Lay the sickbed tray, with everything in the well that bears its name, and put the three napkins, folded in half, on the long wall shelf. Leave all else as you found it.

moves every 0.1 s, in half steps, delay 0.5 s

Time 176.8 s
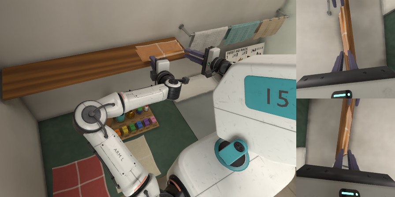C552 R564641438441530575487405528017e679634383 L522640417478531593513595472018e473612314

R500500500500500500505
R500500500500500500497
L500500500500500500507
hold
hold
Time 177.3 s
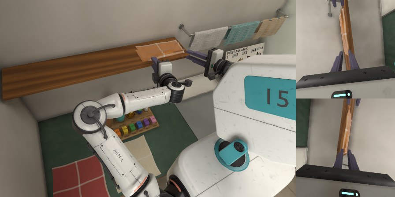C552 R566640434441530575487405528017e681634381 L523639413478531593513595472023e473611314

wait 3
L495500511497500498496
L490500524491500495492
L484498537487500494500
L480498544485500493488
L479498546486502492500
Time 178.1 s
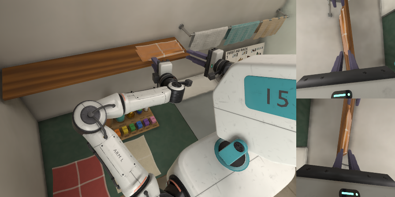C552 R566640434441530575487405528019e681634381 L523639413478531593513595472020e473611314

L480500544486502492494
L481500542485500493500
L482504541485500493500
L490510529490500497500
L493514515
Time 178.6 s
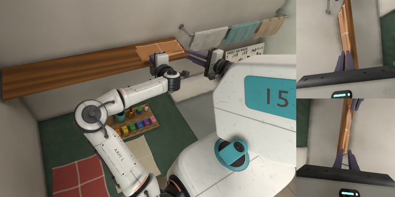C552 R566640434441530575487405528019e681634381 L520639421479540589517591463006e474611315

L497514505500500500500
L498514503
L498514503
L499512502
L499512502
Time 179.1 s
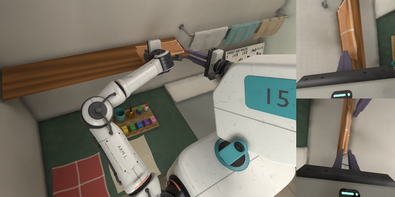C552 R566640434441530575487405528019e681634381 L515640432482552583523585452000e478612319

L499510502
L499506502
L500502500
hold
hold
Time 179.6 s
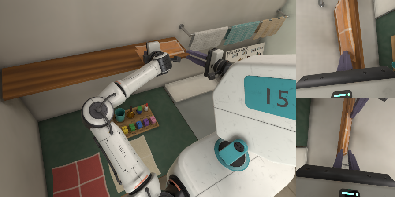C552 R566640434441530575487405528019e681634381 L515644433482552583523585452000e477614319

hold
L501502498e501494498
L501504494
L503504490
L503504490
L505504491
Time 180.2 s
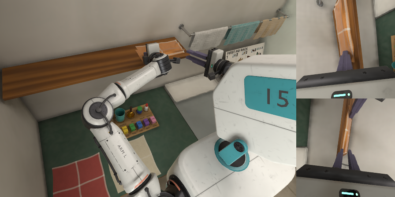C552 R566640434441530575487405528019e681634381 L515645433482552583523585452000e477614320

L506502490
L506502490
L505502491
L503502490
L502502492
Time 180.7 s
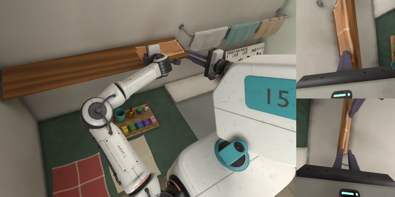C552 R566640434441530575487405528019e681634381 L515645431482552584523585452000e477614319

L503502495
L501502498
hold
hold
L498502503
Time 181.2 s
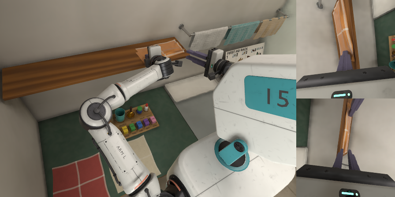C552 R566640434441530575487405528019e681634381 L516645429482552584523585452000e476613318

L496504507
L497504510
L495504511
L495504511
L495504511
L495504511
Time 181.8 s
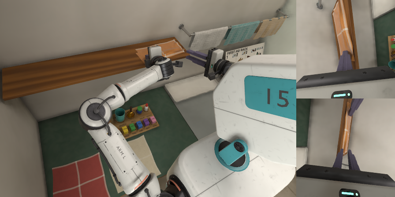C552 R566640434441530575487405528019e681634381 L517645428482552583523585452000e476613318

L495502511
L496496507
L497488505
L496478502
L499472497
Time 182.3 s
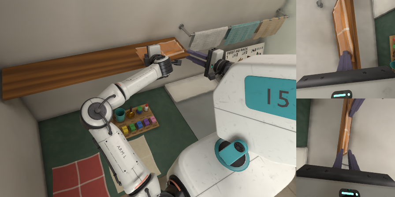C552 R566640434441530575487405528019e681634381 L515645431482552583523585452000e477614319

L499474497
L499478497
L501486498
hold
hold
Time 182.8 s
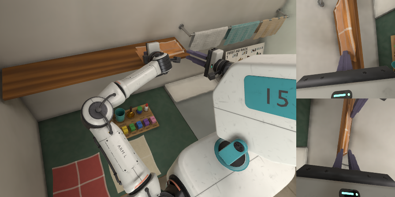C552 R566640434441530575487405528019e681634381 L514643432482552583523585452000e477613319

hold
R495502492495500497504 L498502487498500499514
R489502484489500495503 L497504470497500498510
R481504474484500492500 L495506447495500497500
R475508464478500489506 L494508426493500496518
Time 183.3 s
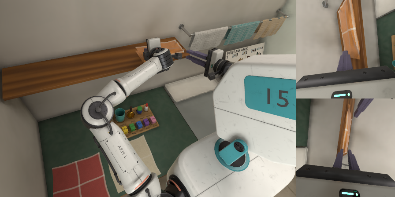C552 R566640434441530575487405528019e681634381 L514638432482552583523585452000e478611318

R470510453474502489500e451460526 L493510411489502495500e461488448
R467514447471502487503 L492514406487502494514e462488444
R470526446470502484500 L488528404485500493500
R471540447470500484500 L488542408482500491507
R474556447469500486500 L486558416477502491500
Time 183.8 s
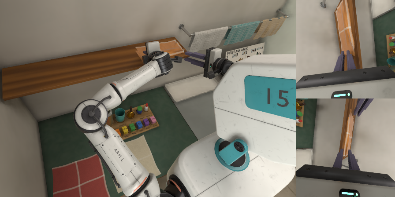C552 R563641430443540572482409537023e677632384 L514639423483555582524583449012e474610315

R478570444471502487500 L485572425474502489500
R481580444472502488500 L484582434472500488500
R482586445472502488500 L483586443471500487500
R484588446472500488500e461512514 L483588447471502487500e480530476
R484588446472500488500 L484588446471502490500e481528474
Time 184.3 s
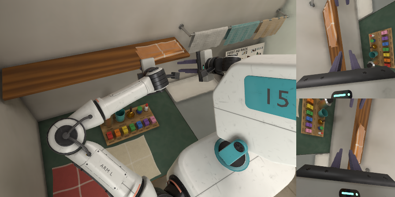C552 R555648415451566557471426561026e662622390 L511647397488566574529574439027e463610300

R484586446474502489500 L484588446471502490500e481534477
R484586446474502489500 L484590446472502488500e485536479
R484586446474500489500 L483588447472500488500
R484586446474500489500 L483586447474500489500
R483584447476500490500 L483582447476502490500
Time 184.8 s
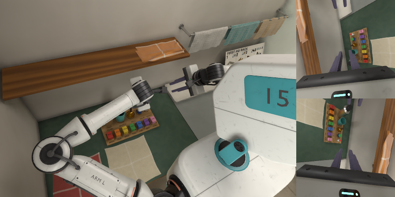C552 R550672400461584538465449578026e650624395 L507670380498584555535552422027e455619291

R482582449479502492500 L482580449477502491500
R480578448481502493500 L480580448481500493500
R480576448484500495500 L480580448485500493500
R482574449489500495500e462536498 L479576450487500494500
R480572448490500497500e458538496 L478572451489500495500
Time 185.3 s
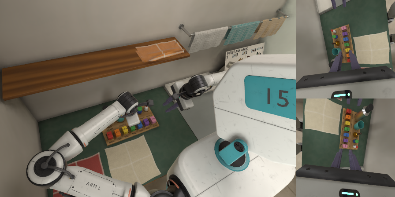C552 R546696384472595516461474588026e638632399 L502695365509594532538526412027e451629284

R479570450492500498500e459540494 L476570450492500498500
R476568450492500498500 L477568449494500499500
R476564450494500499500 L479566450494500499500e498514466
R478566451496500500500 L479568450495500497500
R476566450496500500500 L476568450497500498500
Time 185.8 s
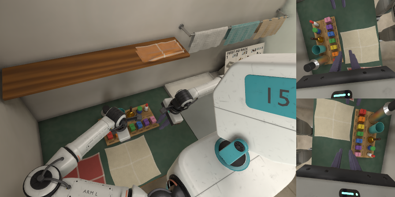C552 R541718370478598501461490591026e626644399 L497716351516597517539510408027e448638276

R476566450496500500500 L477568449496500500500
R480562453 L478564451496500500500
R483556459497500501500 L481558458497500498500
R487542468496500500500 L484544469
R491528480 L489528479497500501500
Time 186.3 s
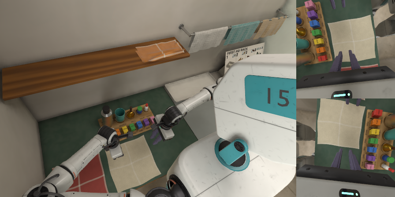C552 R534737356481598495461497592026e614655396 L491736337518598511539503408027e447644266

R496520491 L495518490
R499514497 L498514499
R500512500 L500514500
R500514500 L500514500
R500514500 L502514501
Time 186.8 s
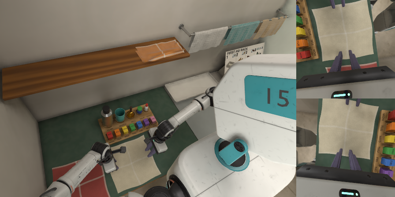C552 R529752344482598492461500592026e604667390 L486751325519598508539500408027e448649258

R500514500 L502514501
R502514501 L500512500
R502512501 L498512499
hold
hold
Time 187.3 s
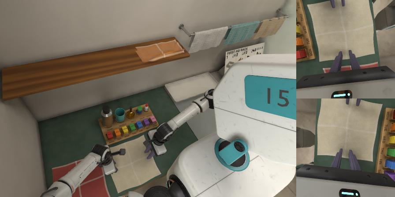C552 R529756344481598492461500592026e604669388 L485755325519598507539499408027e448650259

R500508500
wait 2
R502508501501500498496 L500504500500500500495
hold
R500508500500500500500
hold
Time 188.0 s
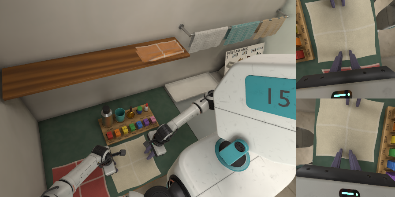C552 R529758344481598492461500592026e604671388 L485758325519598507539500408027e448651260

hold
hold
R501508503500500500494 L500504500501500498495
hold
hold
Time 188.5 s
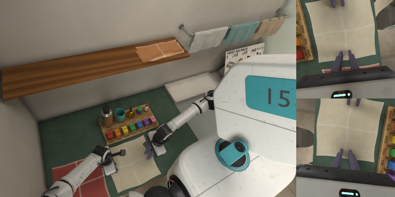C552 R529758343482598492460500592023e603671388 L485758325519598508539500408022e448652260

hold
R501508503500502500495 L498504499498500499495
hold
hold
hold
R502508501501500498496 L498504499500500500496
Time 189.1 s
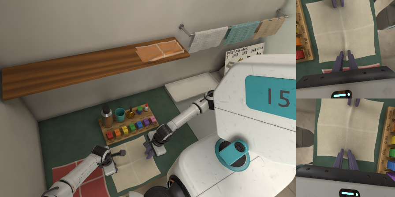C552 R529758343481598492460500592018e603671388 L486757325519598508539500408018e448651260

hold
hold
R502508504500500500500
R502508504500500500496 L498504499499500502497
hold
L498504499500500500505
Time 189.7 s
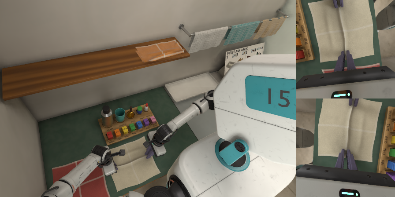C552 R529758343481598492461500592011e603671388 L485757325520598508539499408009e448652260

hold
L498504499498500499495
hold
hold
hold
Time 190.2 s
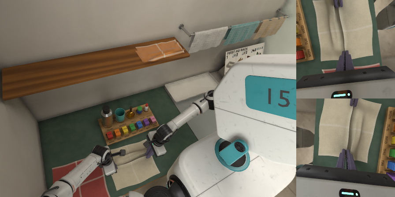C552 R529758343481598491460500592007e604671388 L485757325519598508539500408002e448652260

hold
hold
hold
hold
hold
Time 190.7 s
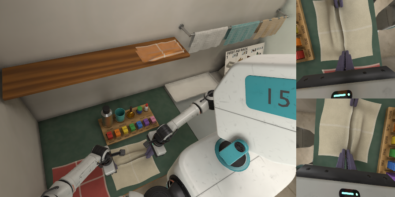C552 R529758343481598491460500592007e604671388 L485757325520598508539499408002e448652260

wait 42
R502506504
hold
hold
R502504504 L499500497
R502500504 L499496497
R501496503 L498492499
R501494503 L497490501
R502492501500500500495 L497492501
R500492500 L500494500
hold
hold
hold
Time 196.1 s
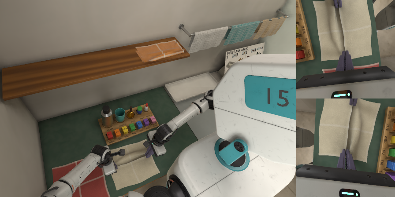C552 R529757344481598492460500592004e604671388 L485756325520598507539499408002e448651260

R500500500
hold
hold
R500500500500500500536 L500500500500500500536
hold
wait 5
